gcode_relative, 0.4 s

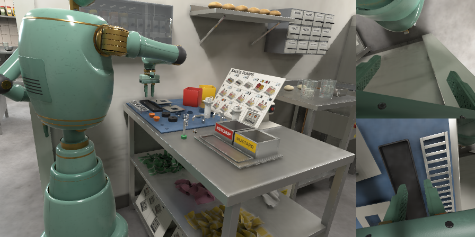R 466 -83 940, -1 0 -100, -87 49 0, 28. L 70 262 711, 1 2 -100, -53 85 1, 110. Base. Camera -650 -974 1271, 81 49 -32, 53 -84 5

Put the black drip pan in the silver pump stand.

T1 G91 G1 X18.8 Y33.1 Z-41.8 A-0.1 B-0.2 C-0.1 S15.8
M100 (base) 0.0 -0.2 0.0
